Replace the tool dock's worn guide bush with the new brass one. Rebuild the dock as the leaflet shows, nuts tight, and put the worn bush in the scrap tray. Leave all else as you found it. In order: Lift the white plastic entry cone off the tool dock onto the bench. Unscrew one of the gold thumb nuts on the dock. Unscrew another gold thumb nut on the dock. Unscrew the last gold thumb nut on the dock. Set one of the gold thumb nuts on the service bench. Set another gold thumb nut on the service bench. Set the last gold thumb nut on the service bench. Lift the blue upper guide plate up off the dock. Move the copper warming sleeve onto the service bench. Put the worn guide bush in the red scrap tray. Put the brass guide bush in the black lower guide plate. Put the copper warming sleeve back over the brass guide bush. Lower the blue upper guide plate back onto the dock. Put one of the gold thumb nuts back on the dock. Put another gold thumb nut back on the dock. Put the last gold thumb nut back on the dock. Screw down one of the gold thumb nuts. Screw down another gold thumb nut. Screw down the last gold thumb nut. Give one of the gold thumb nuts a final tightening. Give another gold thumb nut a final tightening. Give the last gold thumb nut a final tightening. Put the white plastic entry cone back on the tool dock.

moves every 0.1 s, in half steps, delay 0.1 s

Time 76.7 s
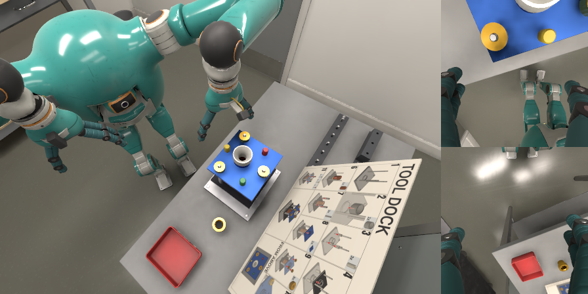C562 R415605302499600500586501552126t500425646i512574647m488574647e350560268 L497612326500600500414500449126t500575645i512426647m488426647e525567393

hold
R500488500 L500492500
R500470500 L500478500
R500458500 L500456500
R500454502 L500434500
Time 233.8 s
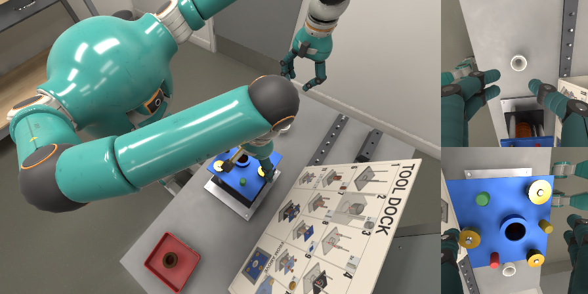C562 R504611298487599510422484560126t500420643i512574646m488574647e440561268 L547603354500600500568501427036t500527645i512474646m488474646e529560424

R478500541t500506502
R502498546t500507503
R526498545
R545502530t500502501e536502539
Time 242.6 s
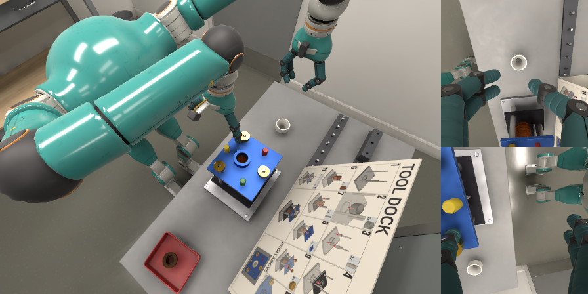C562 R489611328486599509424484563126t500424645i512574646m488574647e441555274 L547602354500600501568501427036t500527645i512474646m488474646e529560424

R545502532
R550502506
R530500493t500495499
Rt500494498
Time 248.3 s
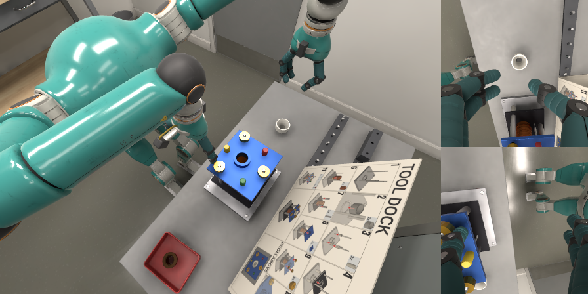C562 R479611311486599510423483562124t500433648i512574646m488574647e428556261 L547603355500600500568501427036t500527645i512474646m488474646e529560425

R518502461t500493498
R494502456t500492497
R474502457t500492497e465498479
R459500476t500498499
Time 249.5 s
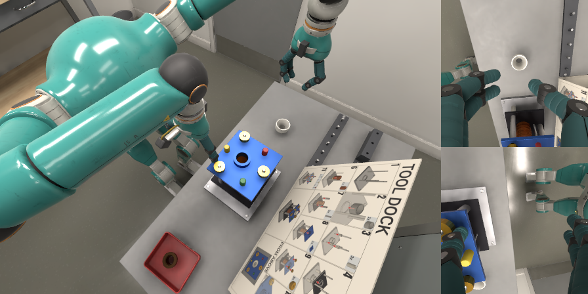C562 R479611311486599510423483561125t500432648i512574646m488574647e428556261 L547603355500600500568501427036t500527645i512474646m488474646e529560425

R516502461t500493497
R494502458t500493497
R474502457t500492496
R457500474
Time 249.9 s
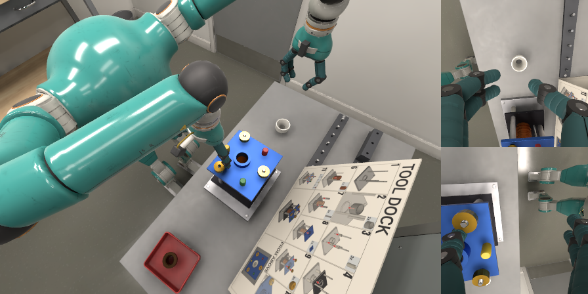C562 R482611305487599510421483559126t500422645i512574646m488574647e425558258 L548603355499600500568501427036t500527645i512474646m488474646e529560424

R454500498
R463500524t500504502e480486497
R478500539t500506503e498486508
R502498544t500508504e519492515
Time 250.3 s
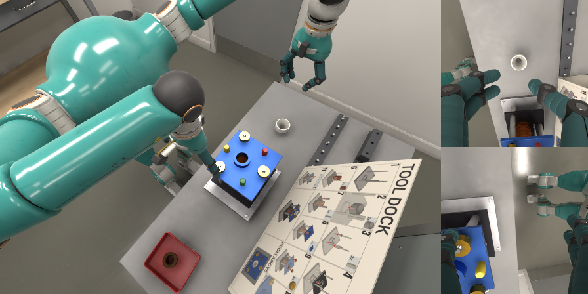C562 R473611304487599510423483561126t500419643i512574646m488574647e420556256 L547603354500600500568501427036t500527645i512474646m488474646e529560424

R526500543t500508503e537498522
R547502530t500505502e541500524
R550502504t500499500e535510517
R530500493t500496499e520508509
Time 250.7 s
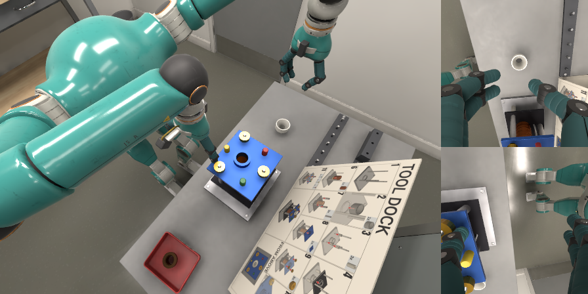C562 R479611311486599510423483561125t500432648i512574646m488574647e428556261 L547603355500600500568501427036t500527645i512474646m488474646e529560425

R508502494t500494498
Rt500495498
R500500500t500495498
R502500496t500495498 Li500499500m500499500
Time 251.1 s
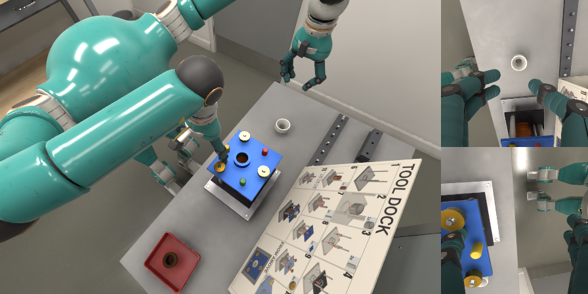C562 R481611310486599510422483560126t500427646i512574646m488574647e428557261 L547603354500600500568501427036t500527645i512474646m488474646e529560424

R507500482 Lt500494499i500504500m500504500
R509500466 Lt500499500i500501500m500501500
R494500458t500497498 Lt500492498i500506499m500506499
R476500461 Lt500502501i500499501m500499501
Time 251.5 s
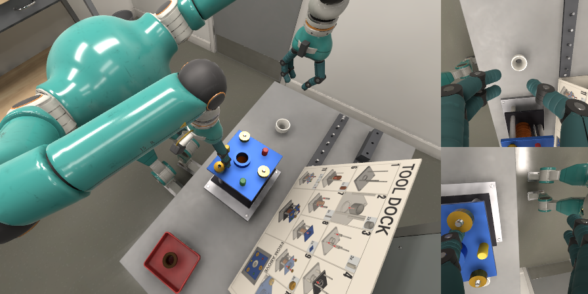C562 R483611306487599510421483559126t500423645i512574646m488574647e427558259 L547603354500600500568501427031t500524645i512476646m488476646e529560424

R473498469t500501500e467496481
R481492477t500502501 Lm500498501
R491478488t500502501 Li500499500
R498468496t500502501
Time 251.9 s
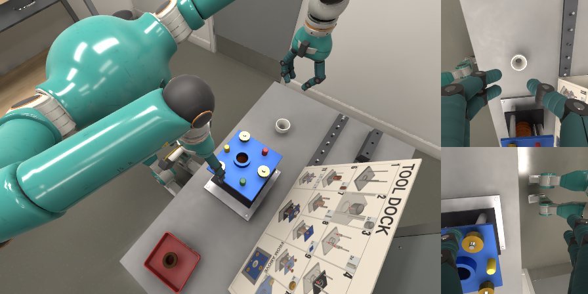C562 R478610300487599510422483560126t500423644i512574646m488574647e421557256 L547602354500600500568501427033t500525646i512475647m488475647e529560424

R498462496
R494462492 L498500498
R485474481 L485500485500498498500
R477488467 L471500467500496500500
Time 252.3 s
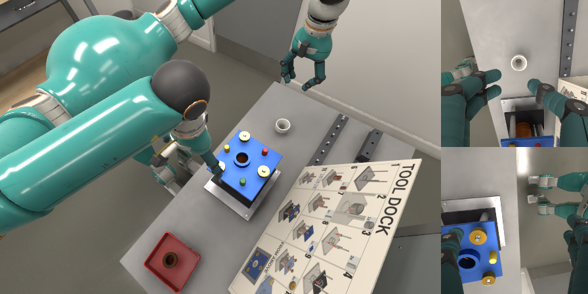C562 R477602298487599510422483560126t500424645i512574646m488574647e419555256 L547603354500600500568500427033t500526646i512475647m488475647e529560424

R462498446e449502476 L452500446500494500500
R449500428e433506471 L437500433500492500500
R443500420e427514469 L427500427500492500500e491480438
R442500418e427516471 L427502425498492500500e487478434
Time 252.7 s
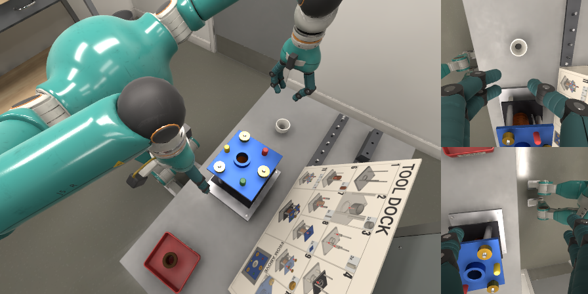C562 R468601285487599510422483560126t500424645i512574646m488574647e406557250 L535603341500600500572500430033t500526646i512475647m488475647e528557412

R442500418e427516477 L429502425498492500500
R445500420e431518481 L431502425500490500500
R455500436e447514488 L431500423500490500500
R470500457 L429500423498492500500
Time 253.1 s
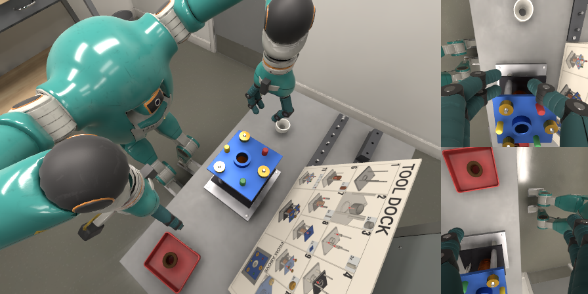C562 R456601268487599511422483560126t500424645i512574646m488574647e391561246 L520603325500600501576500436033t500526646i512475647m488475647e524553396

R485500479 L431502427498492500500
L431502427500490500500
L429502425500490500500
L433502429498492500500
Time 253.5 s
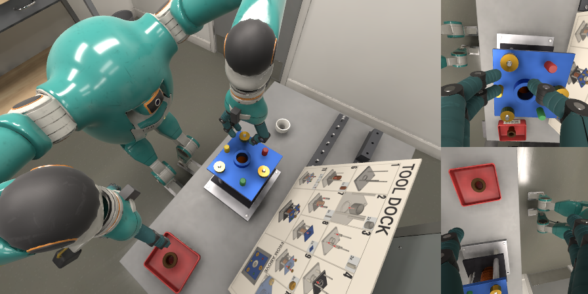C562 R453601264486599511422483560126t500424645i512574646m488574647e389561245 L504603308500600501581500441033t500526646i512475647m488475647e516552378

L448502444498494500500
L462506462498494500500
L479518477498492500500
L491530488500492500500
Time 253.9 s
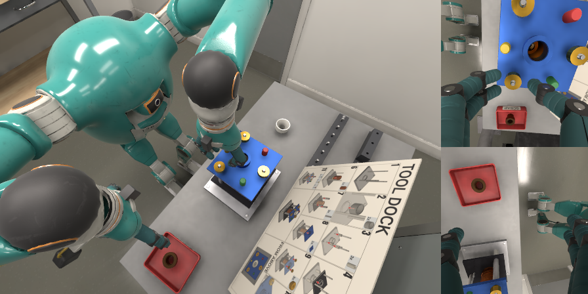C562 R453601264486599510422483560126t500424645i512574646m488574647e389561245 L493604297500600500584500445033t500526646i512475647m488475647e510552369

L498538496500492502500e504508496
L498536500
L500520500500498500500
hold
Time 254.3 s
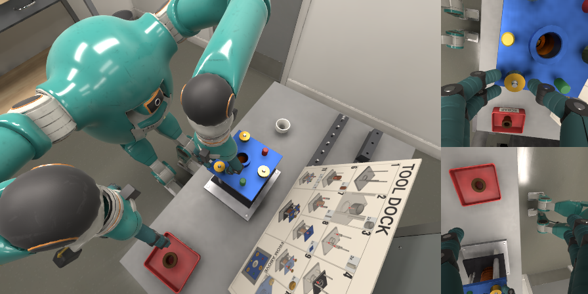C562 R453601264486599510422483560126t500424645i512574646m488574647e389561245 L493612296500600500586500450033t500526646i512475647m488475647e511554368

L500500500
hold
Lt500495500i500505500m500505500
Lm500506500
Lt500494500i500505500
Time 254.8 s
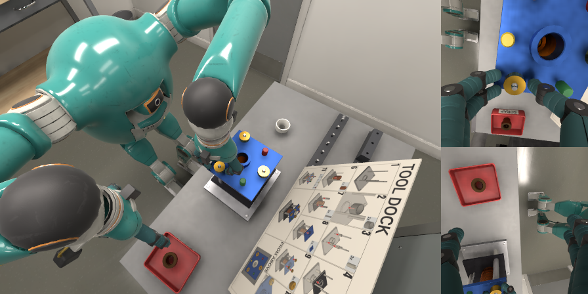C562 R453601264486599510422483560126t500424645i512574646m488574647e389561245 L493612296500600500587500450029t500524646i512477647m488477647e511554368

Lt500495500i500505500m500506500
Lt500499500i500505500m500506500
Li500505500m500506500
Li500505500m500501500
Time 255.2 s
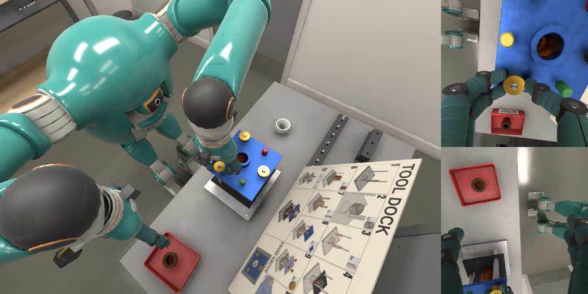C562 R453601264486599510422483560126t500424645i512574646m488574647e389561245 L493612296500600500586500450021t500521646i512483647m488483647e511554368

Li500503500m500500499
Lt500486495i500508497m500510496
Lt500477490i500515493m500518493
L500500500500508500500t500476489i500517492m500519492
L500500500500548500500
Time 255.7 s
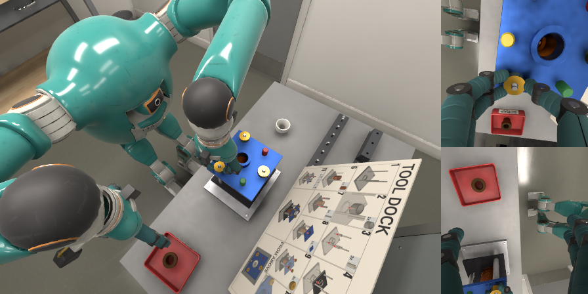C562 R453601264486599511422483560126t500424645i512574646m488574647e389561245 L493612296500600500586500449016t500519645i512486646m488485647e511554368

L500498500500594500500
L498498500500612500500
L498498500500616500500
L498498500500618500500
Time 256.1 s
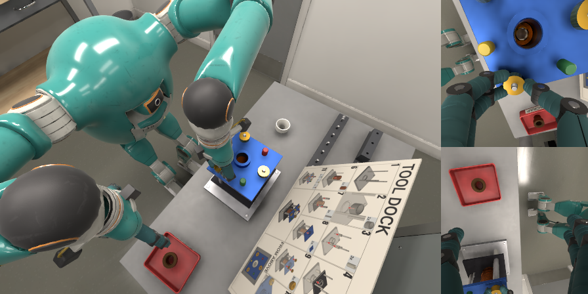C562 R453601264486599510422483560126t500424645i512574646m488574647e389561245 L493612296500600500534500406016t500519645i512486646m488485646e514559367

L498498500500616500500e506514498
L498498500500616500500
L498498500500618500500t500476489i500517492m500519492
L500498500500618500500t500474487i500520491m500521491
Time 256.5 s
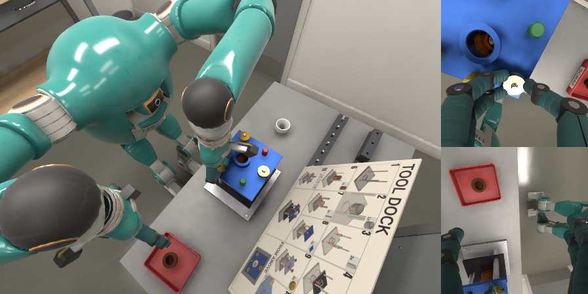C562 R453601264486599510422483560126t500424645i512574646m488574647e389561245 L493612296500600500449500414016t500519645i512486646m488485646e515563366

L500498500500610500500t500471485i500522490m500523490
L500498500500570500500t500470484i500524489m500524489
L500498500500526500500
Lm500523489
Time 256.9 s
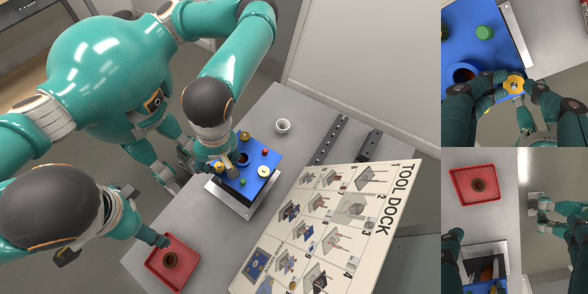C562 R453601264486599510422483560126t500424645i512574646m488574647e389561245 L493612296500600500408500460016t500519645i512485647m488486646e516566366

hold
Lt500476489i500519492m500518493
Lt500492497i500507498m500506498
L500496498t500501500i500499500m500499500
Lt500502500i500498500m500498500
Lt500503500i500497500m500497500
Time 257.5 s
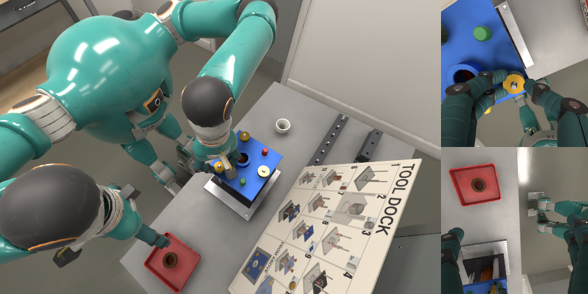C562 R453601264486599510422483560126t500424645i512574646m488574647e389561245 L493612296500600500408500461020t500520645i512483647m488484647e516566366

L502498498t500504499i500497499m500497499
L500496500500498500500t500507500i500493500m500492499
L500486500500482500500t500504500i500494500m500491499
L500476500500464500500t500501500m500494500
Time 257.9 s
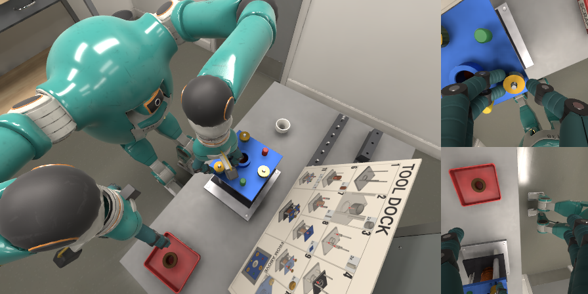C562 R453601264486599510422483560126t500424645i512574646m488574647e389561245 L493611295500600499409500459030t500526645i512478647m488479646e516565366

L502472500500450500500m500498500e488474501
L504472500500442500500e488472505
L514478499500440500500
L528486497500440500500
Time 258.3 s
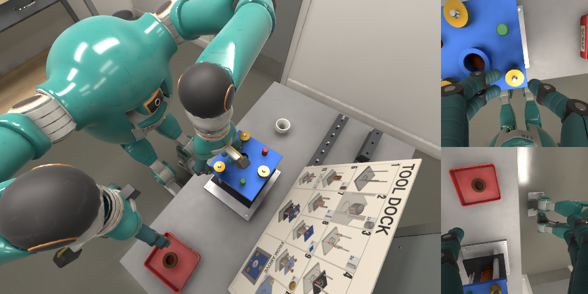C562 R453601264486599510422483560126t500424645i512574646m488574647e389561245 L493605295500600500431500427034t500526645i512475647m488475646e514560366

L542494494500430500500
L554498492500420500500
L562500491500412500500
L566500491500408500500
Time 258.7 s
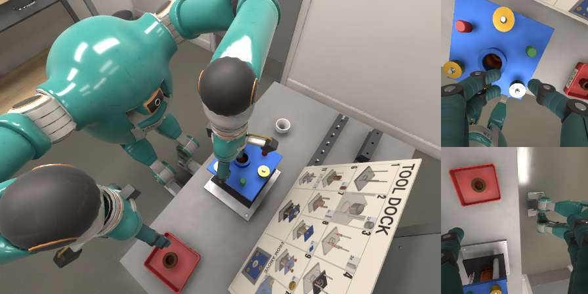C562 R453601264486599510422483560126t500424645i512574646m488574647e389561245 L503604294500600500481500402034t500526645i512475647m488475646e514559367

L562500493500412498500
L554500494500418498500
L542506494498424498500
L530514495498428498500
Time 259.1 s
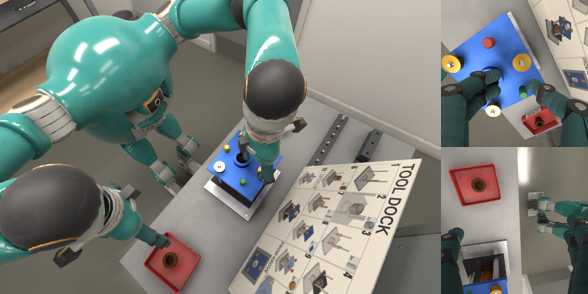C562 R453601264486599510422483560126t500424645i512574646m488574647e389561245 L516604293500600500545500411034t500526645i512475647m488475646e513560366

L518524497500432500500e500500500
L506530500500436500500
L500530500500452500500
L500528500500472500500
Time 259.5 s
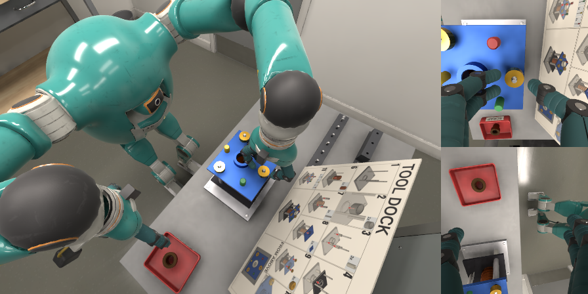C562 R453601264486599510422483560126t500424645i512574646m488574647e389561245 L519609292500600500582500443034t500526645i512475647m488475646e514561366

L500516500
L500504502500498500500
L500500500
hold
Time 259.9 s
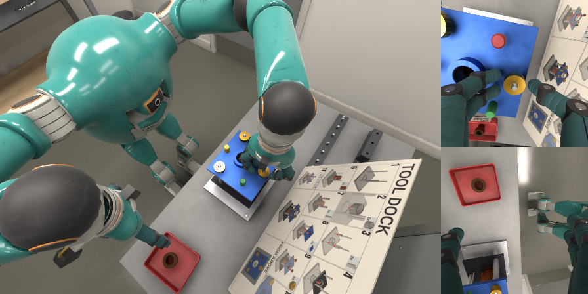C562 R453601264486599510422483560126t500424645i512574646m488574647e389561245 L519612292500600500587500450034t500526645i512475647m488475646e514561366

Lt500497500i500505499m500504500
Lt500496500i500506499
Li500506500m500504501
Lt500496500i500505500m500504500
Lt500496500i500504500m500505500
